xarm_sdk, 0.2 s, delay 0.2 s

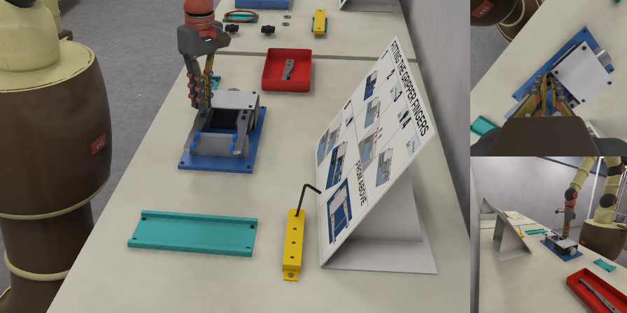R 446 73 90, 0 -1 -100, 46 89 0, 9. Base. Camera 984 -1097 691, -32 80 -50, 93 36 -1
arm.set_servo_cartesian([445.6, 73.2, 90.4, -179.7, 0.1, 152.4])
arm.set_gripper_position(56)
base.move(0.0, 0.0, 0.0)

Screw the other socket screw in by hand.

arm.set_servo_cartesian([447.9, 75.8, 90.9, -179.8, -0.1, 119.2])
arm.set_gripper_position(41)
base.move(0.0, 0.1, 0.0)
